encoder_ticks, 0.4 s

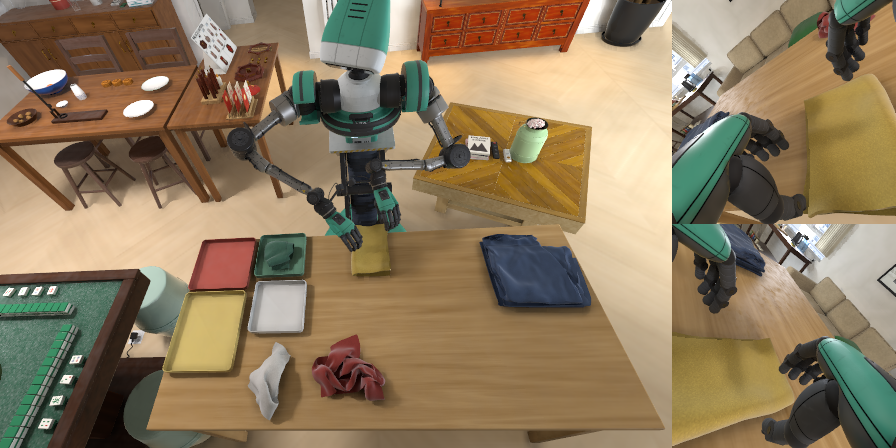R joints 84 53 -107 112 39 -23 42, 476 -61 93, 17 17 -97, 65 72 24, 56, tips 15 11 124, 21 83 125, 4 83 125, -13 83 122, -27 85 109. L joints 38 33 -75 127 -8 -105 90, 389 68 86, 19 6 -98, -92 -33 -20, 56, tips 15 -11 124, 21 -82 125, 4 -82 125, -12 -83 121, -28 -84 109. Torso joints 289. Base. Camera 1179 -22 1108, -61 -8 -79, 0 100 -9
3001,2652,825,3327,2488,1789,2528,56,15,11,124,21,83,125,4,83,125,-13,83,122,-27,85,109,2485,2428,1199,3487,1960,856,3076,56,15,-11,124,21,-82,125,4,-82,125,-12,-83,121,-28,-84,109,289,0,0,2048

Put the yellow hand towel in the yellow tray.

2777,2761,997,3450,2165,1749,2737,56,15,11,124,21,83,125,4,83,125,-13,83,122,-28,85,109,2495,2534,1117,3566,1865,969,3061,56,15,-11,124,21,-82,125,4,-82,125,-12,-83,121,-28,-85,109,289,0,0,2048
